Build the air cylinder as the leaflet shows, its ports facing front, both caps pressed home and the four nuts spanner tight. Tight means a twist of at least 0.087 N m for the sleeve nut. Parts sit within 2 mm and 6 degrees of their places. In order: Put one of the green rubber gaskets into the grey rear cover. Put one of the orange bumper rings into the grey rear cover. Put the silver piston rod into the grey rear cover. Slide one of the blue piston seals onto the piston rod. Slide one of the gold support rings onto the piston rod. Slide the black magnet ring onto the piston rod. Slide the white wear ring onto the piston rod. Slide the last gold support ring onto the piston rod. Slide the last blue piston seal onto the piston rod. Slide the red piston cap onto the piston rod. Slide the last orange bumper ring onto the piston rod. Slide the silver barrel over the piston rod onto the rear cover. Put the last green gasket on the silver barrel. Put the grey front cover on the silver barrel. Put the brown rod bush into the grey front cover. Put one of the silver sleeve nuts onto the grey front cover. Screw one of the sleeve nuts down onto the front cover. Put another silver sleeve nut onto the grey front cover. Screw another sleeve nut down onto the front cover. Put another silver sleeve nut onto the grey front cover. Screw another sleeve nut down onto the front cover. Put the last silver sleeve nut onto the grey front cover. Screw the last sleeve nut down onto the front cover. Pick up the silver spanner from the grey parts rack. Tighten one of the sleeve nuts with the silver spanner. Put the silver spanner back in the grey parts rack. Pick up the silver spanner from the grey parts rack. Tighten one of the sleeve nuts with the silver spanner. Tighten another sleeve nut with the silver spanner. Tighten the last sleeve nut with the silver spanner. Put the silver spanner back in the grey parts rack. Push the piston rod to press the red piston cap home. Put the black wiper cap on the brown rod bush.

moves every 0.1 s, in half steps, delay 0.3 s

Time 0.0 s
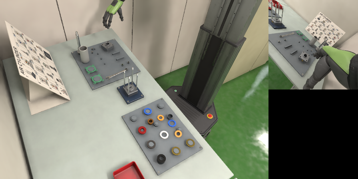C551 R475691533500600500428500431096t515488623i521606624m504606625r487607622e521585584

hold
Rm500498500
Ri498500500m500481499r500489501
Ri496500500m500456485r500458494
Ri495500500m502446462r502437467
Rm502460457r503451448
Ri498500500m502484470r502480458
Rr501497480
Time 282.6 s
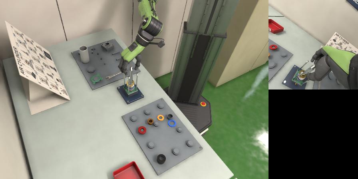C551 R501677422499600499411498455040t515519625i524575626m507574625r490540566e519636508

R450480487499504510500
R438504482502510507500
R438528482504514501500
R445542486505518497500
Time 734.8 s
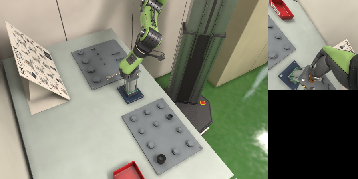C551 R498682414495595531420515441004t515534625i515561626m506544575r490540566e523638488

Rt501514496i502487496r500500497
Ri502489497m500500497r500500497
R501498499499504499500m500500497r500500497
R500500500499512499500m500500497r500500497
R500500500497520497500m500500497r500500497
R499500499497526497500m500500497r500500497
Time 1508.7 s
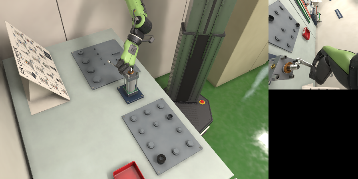C551 R487673412443582495503496400000t518535607i519554607m507545565r490542558e498611508

R503500497504500504500
R503500500503500503500
R503500500503500503500
R500502500
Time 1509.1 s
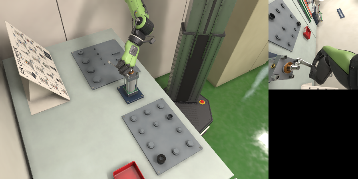C551 R487673412440580498502499400000t518535607i519554607m507545565r490542558e501615507

R500502500501500501500
R500502500
R500502500
R500502500499500499500
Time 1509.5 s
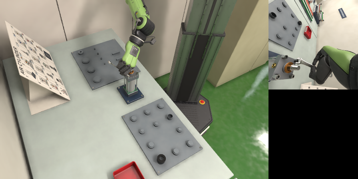C551 R487673412439579499502501400000t518535607i519554607m507545565r490542558e502616507

hold
hold
hold
hold
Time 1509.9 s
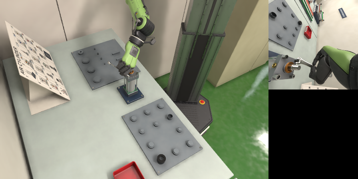C551 R487673412439579499502501400000t518535607i519554607m507545565r490542558e502616507

hold
R500498500
hold
hold
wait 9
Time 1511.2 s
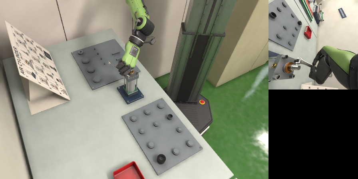C551 R487673412439579499502500400000t518535607i519554607m507545565r490542558e501616507

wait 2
R501500499501500501500
R501500499504498504500
R503498500504498504500
R503498500503498503500
R499500501499500499500
R496502504493502493500
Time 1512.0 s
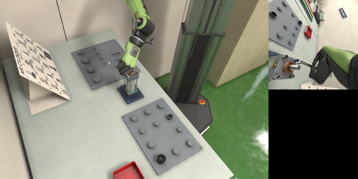C551 R487673412438578500503502400000t518535607i519554607m507545565r490542558e502617506

R495502506492504490500
R496502504494504492500
R500502500499502499500
R503500497503500503500
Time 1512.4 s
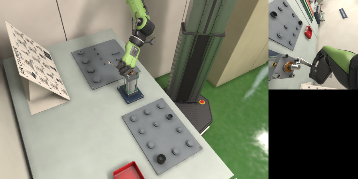C551 R487673413440580498503500400000t518536607i519554607m507545565r490542558e500615507

hold
R503500497501500501500
R501500499
hold
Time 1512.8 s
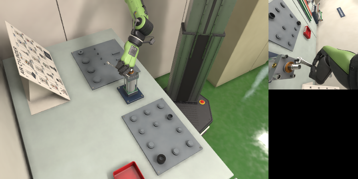C551 R487674413440580499501499400000t518536607i519554607m507545565r490542558e501615507

hold
hold
R500500500501504501500
R499502501503508500500
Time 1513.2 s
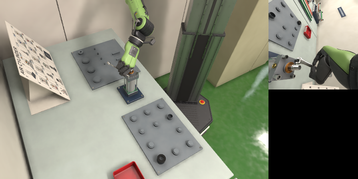C551 R487674412440580499501500400000t518536607i519554607m507545565r490542558e501616507

R500502503501510499500
R499502504501516496500
R497502506501524496500
R496502507503528494500
R496502507503528494500
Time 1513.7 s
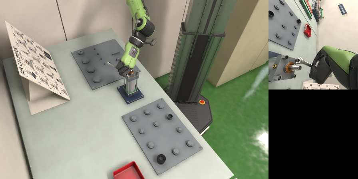C551 R487674413441581504495501400000t518536607i519554607m507545565r490542558e503619506

R496502507503528494500
R496502507501528493500
R498502509500528494500
R499500510500526494500
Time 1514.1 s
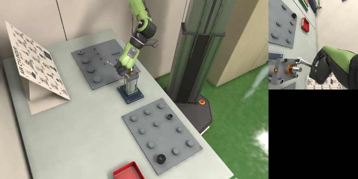C551 R486675415446583516476503403000t518536607i519554607m507545565r490542558e507624503

R499500510500526494500
R499500510500528494500
R499500510501528496500
R499500510501528496500
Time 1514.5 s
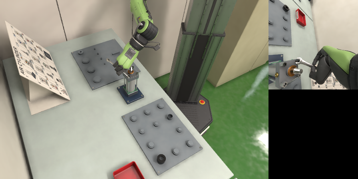C551 R486676417454585525460505409000t518536607i519554607m507545565r490542558e508626500

R502502510500526494500
R502500510498526496500
R503500511498528496500
R503500511498528496500
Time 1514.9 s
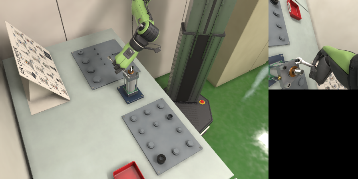C551 R487676420464587534440507420000t518536607i519554607m507545565r490542558e511629496

R505502510498528496500
R505500510500526497500
R505500510500526497500
R505500510500528497500
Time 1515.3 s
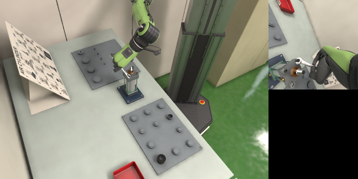C551 R488676422475588539426508433000t518536607i519554607m507545565r490542558e513631493

R506500508499528499500
R506500508499528499500
R508500510499528499500
R509500508499526499500
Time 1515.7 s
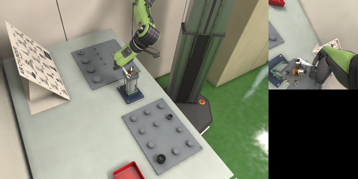C551 R489677424485589543415510449000t518536607i519554607m507545565r490542558e514632490

R509500508499526499500
R507498507500526500500
R506498505500520500500
R503500503500512500500
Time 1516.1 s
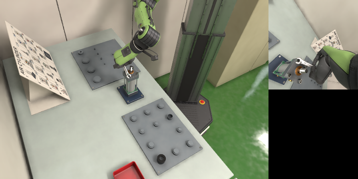C551 R491677425494590543407511464000t518536607i519554607m507545565r490542558e515633488

R501500501
hold
hold
hold
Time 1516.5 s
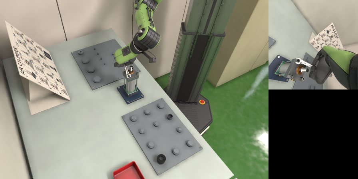C551 R493677426501590543403511479000t518536607i519554607m507545565r490542558e517634485

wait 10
R500500500500498500500
hold
R499500499500498500500
hold
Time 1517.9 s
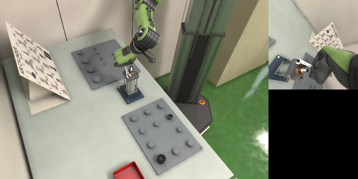C551 R493677426500590544403511478000t518536607i519554607m507545565r490542558e517634485

R500498500
R499496501
R496494504501500501500
R496494507
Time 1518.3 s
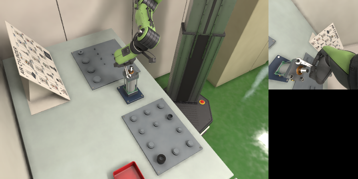C551 R492677426500590544403511477000t518536607i519554607m507545565r490542558e517634485

R497492506501500501500
R496492504501500501500
R496492504501500501500
R496494504500500503500
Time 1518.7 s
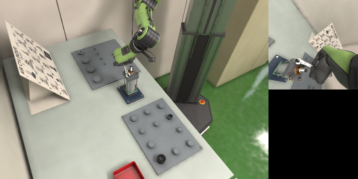C551 R492676427499590544403510477000t518536607i519554607m507545565r490542558e516633486

R496494504500498503500
R496494502500492503500
R496496499501486501500
R493496493501478501500
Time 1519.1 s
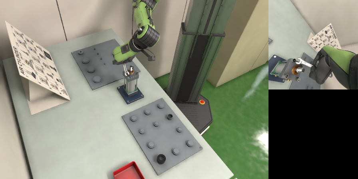C551 R491675428497589545403509477000t518536607i519554607m507545565r490542558e515633486

R491496489500470503500
R491494486500466503500
R492496488500466503500
R494496486502466504500
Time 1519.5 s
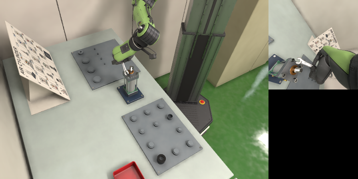C551 R489674427489589544408508462000t518536607i519554607m507545565r490542558e513631489

R495496488502466504500
R494494486502468504500
R496496486500468506500
R498496485500466506500
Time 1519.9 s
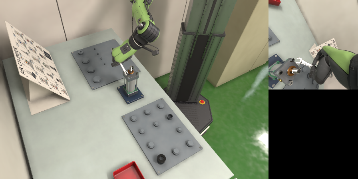C551 R486673424476588541420506441000t518536607i519554607m507545565r490542558e511629493

R499498486500466506500
R499498486500468506500
R501498487500468506500
R501498487499466507500
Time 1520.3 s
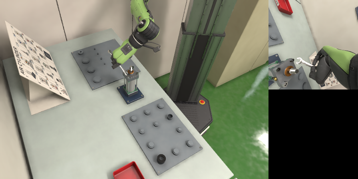C551 R485672421464587534436504423000t518536607i519554607m507545565r490542558e508626497

R502498486499466507500t501505497i500498500
R504498487499468507500
R504498487497468506500
R505500488497466506500
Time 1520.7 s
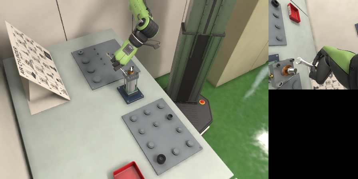C551 R484671418452584524456501410000t518536607i519554607m507545565r490542558e505622501

R505498488497466506500
R505498488497468506500
R505498488496468504500
R505500491497466503500
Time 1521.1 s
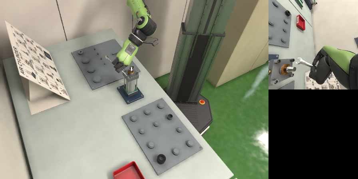C551 R485671415444582511479498402000t518536607i519555608m507545565r490542558e502617504

R507500493497466503500
R507498493497466503500
R505498491499466501500
R505498491497466500500
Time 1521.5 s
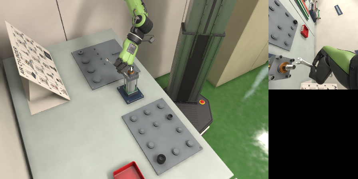C551 R485670412441581495503496400000t518536607i519555608m507545565r490542558e497609507

R507498493499468499500
R507498493500468500500
R507500493500466500500
R507500493499466499500
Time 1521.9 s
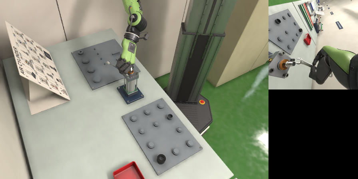C551 R487670409443580480527495404000t518536607i519555608m507545565r490542558e491599506

R507498493499466499500
R508498494499468499500
R510498495497468500500
R508498497496474502500
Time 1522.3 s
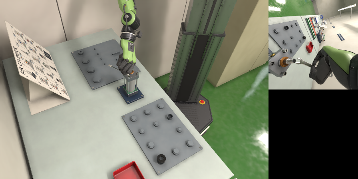C551 R488670407449580468547495412000t518536607i519555608m507545565r490542558e489593504

R506498500497480500500
hold
R501498501500496500500
R501498499
